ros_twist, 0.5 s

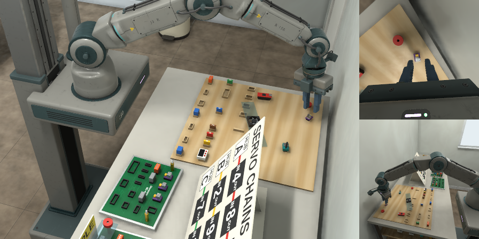R 754 115 910, 15 -9 -99, 85 -50 17, 26. Base. Camera 652 -1046 1835, -21 71 -67, 96 28 0

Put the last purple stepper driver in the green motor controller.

twist: {linear: {x: 0.000, y: -0.004, z: -0.031}, angular: {x: 0.00, y: 0.00, z: 0.09}}
gripper: {position: 0.026}
cmd_vel: {linear: {x: 0.000, y: 0.000}, angular: {z: 0.000}}
